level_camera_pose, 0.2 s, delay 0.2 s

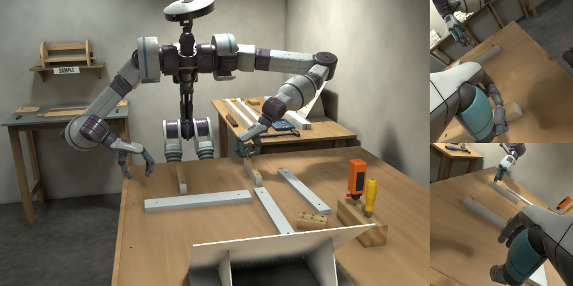R -327 622 1530, 14 99 2, 98 -14 16, 50, tips 22 22 153, 30 93 155, 6 93 154. L 128 651 1742, -1 100 -3, 96 1 28, 0, tips 24 -46 133, 28 -69 135, 9 -56 78. Base. Camera 1496, -1 31 95, 100 3 0
R418655632514599502598486516050t500500500i500500500m500500500 L532663685499600497596501528000t500500500i500500500m500500500 B500500500

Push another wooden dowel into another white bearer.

Ri500499500 L532663685500600498596501528000t500501500i500499500
